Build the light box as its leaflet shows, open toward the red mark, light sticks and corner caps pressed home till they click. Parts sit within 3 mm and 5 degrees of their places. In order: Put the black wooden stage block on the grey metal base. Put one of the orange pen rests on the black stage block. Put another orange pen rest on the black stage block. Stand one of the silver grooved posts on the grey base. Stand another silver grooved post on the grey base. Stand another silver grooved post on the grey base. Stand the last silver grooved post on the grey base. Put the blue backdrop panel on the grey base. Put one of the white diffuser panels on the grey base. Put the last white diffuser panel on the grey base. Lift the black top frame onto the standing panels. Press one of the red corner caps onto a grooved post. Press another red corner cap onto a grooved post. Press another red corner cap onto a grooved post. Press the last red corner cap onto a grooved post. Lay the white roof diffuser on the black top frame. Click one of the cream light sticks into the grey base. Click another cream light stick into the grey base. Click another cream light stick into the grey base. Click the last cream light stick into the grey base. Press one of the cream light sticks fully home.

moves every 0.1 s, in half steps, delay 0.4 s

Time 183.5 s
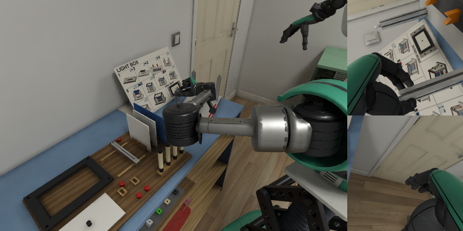C538 R638575485500600500453500588096t515488623i521606624m504606625r487607622l472604602e722536418 L504627463417544535462501408017t516470625i524438626m506438625r490457556l478458551e501583349

Lt500511500i500489500m500489500r500503504
Lm500492500r500502507l501502506
Ll500501503
Lr500500504l500500503
Ll500500502
Lr500500502
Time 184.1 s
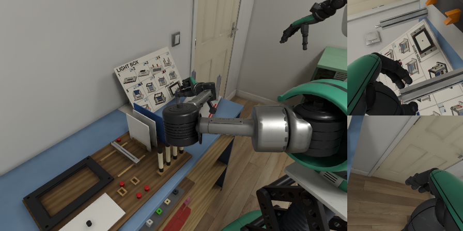C538 R638575485500600500453500588096t515488623i521606624m504606625r487607622l472604602e722536418 L504627463417544535462501408034t516477625i524429626m506429625r490459559l478459553e501583349

Ll501501502
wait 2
L502498499
L505496497
L514490494
L526482489500498500500
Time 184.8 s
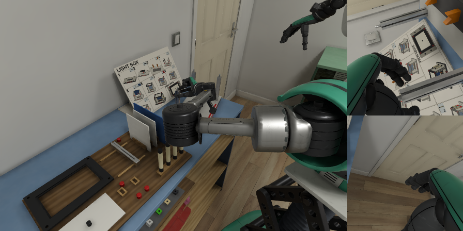C538 R638575485500600500453500588096t515488623i521606624m504606625r487607622l472604602e722536418 L504627463417544535462501408042t515482625i524424626m506425625r490460566l479461559e501583349

L534472483501496498500
L533464480503494497500e499486502
L522452481505486495500
L509440484508478494500
L501436484509472490500
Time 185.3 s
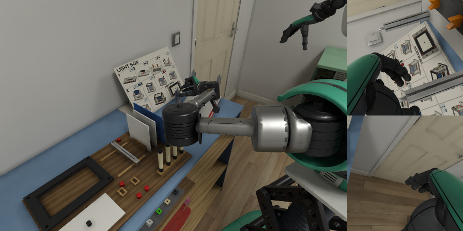C538 R638575485500600500453500588096t515488623i521606624m504606625r487607622l472604602e722536418 L508624461417545534463501407042t515482625i524424626m506425625r490460566l479461559e501582349

L493438481511470491500
L486450477511470491500
L477466473511470491500
L470482466512468489500e497494495
L467492463511468491500
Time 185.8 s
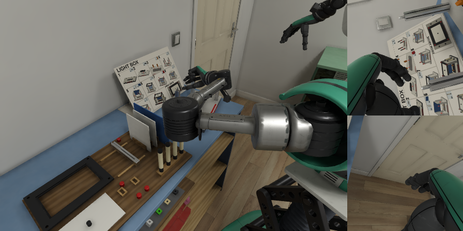C538 R638575485500600500453500588096t515488623i521606624m504606625r487607622l472604602e722536418 L512610456415548522480509403042t516482625i524424626m506425625r490460566l479461559e501579350

L463498462511470491500
L461498462511470491500
L463498460511468491500
L463496460511468491500
L463496462512470489500
